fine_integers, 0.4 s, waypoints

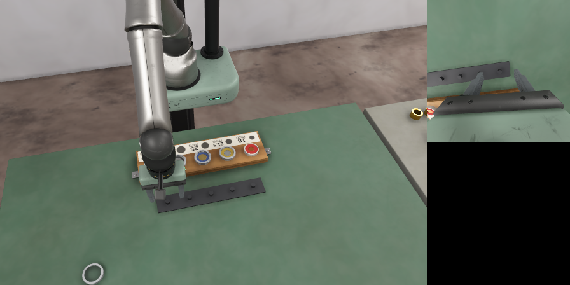R 538 -108 75, 0 0 -100, -5 -100 0, 68. Base. Camera 1066 -98 919, -62 14 -77, 22 98 0
53793,-10760,7473,-31377,837,20,6825,0,0,0

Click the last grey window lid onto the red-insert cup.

62198,-23219,7544,-31382,2209,-90,6825,-1,-1,0
